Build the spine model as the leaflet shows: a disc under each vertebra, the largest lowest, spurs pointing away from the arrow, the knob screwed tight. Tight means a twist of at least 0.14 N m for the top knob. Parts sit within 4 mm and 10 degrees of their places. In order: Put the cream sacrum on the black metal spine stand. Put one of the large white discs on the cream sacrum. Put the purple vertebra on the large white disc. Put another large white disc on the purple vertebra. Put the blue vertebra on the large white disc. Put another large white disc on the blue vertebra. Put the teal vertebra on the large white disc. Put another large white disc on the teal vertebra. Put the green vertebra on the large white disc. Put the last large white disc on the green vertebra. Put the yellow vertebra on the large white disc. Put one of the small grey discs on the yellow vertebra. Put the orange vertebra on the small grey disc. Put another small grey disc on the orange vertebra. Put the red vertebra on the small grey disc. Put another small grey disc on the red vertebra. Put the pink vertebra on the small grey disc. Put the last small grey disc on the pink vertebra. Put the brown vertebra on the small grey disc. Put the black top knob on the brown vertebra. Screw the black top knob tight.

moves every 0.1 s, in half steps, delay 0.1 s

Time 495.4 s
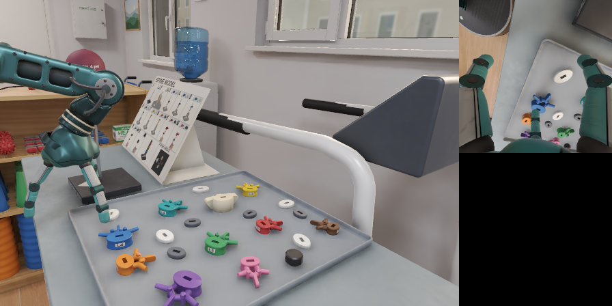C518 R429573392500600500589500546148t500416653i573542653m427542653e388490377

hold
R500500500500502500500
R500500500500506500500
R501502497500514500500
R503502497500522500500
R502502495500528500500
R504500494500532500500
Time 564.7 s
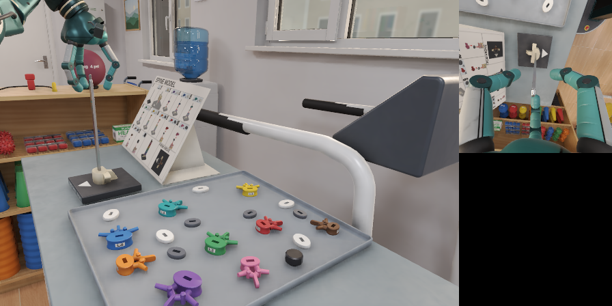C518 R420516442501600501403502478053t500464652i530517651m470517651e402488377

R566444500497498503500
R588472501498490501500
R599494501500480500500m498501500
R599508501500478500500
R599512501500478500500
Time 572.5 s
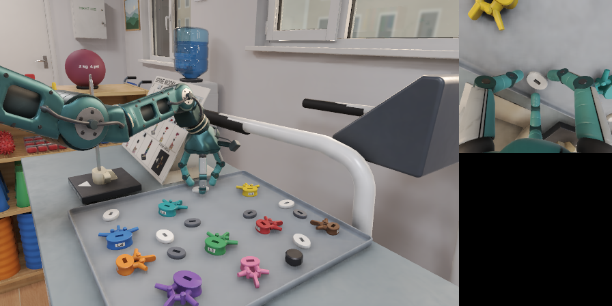C518 R488582443500600500421500439048t500467652i528516652m472516652e440526375

R500502500
hold
R500502500
hold
R500502500
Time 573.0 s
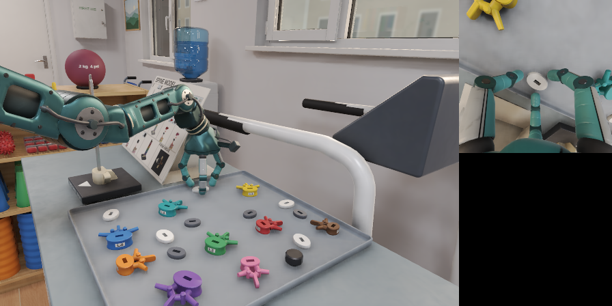C518 R488583443500600500421500439048t500467652i528516652m472516652e440526375

hold
R500502500
hold
R500502500
hold
R500502500
hold
R500502500m499500501
R500504500
hold
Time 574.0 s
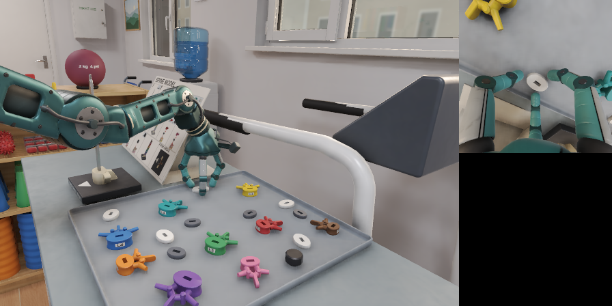C518 R488583443500600500421501439048t500467652i528516652m473516652e440526375

R500500500
Rm498501501
hold
hold
R498500501m498501500
hold
hold
Rm497502500
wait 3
Rt500504500i497498500m502499501
Rt500503499i496498499m503498499
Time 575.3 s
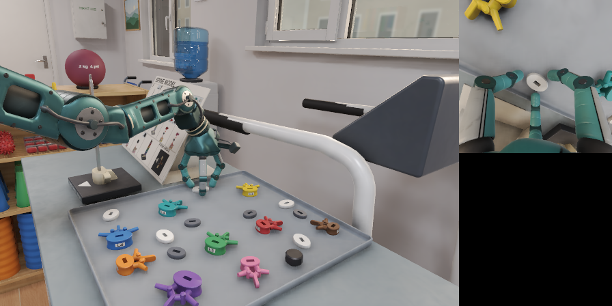C518 R488583443500600500421500439048t500468652i528516652m473516652e440526375

Rt500508498i490494497m509495497
Rt500512496i485491494m515491494
Rt500512496i485491494m515491494
Rt500497502i505503503m496502503
Rt500491504i507504504m493504504
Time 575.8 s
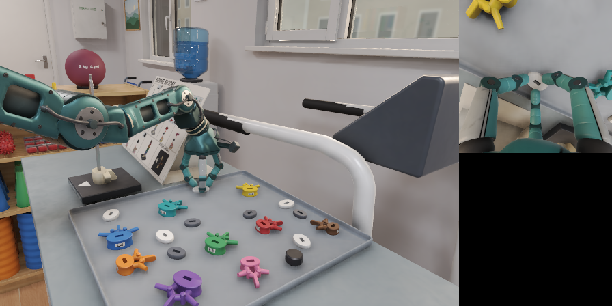C518 R488583443501600500421501439025t500481649i518511650m481511650e440526375

Rt500488505i509505504m492505504
Rt500492502i505503501
Rt500499500i501500500m499500500
Rt500502499
Rt500503499m500500499
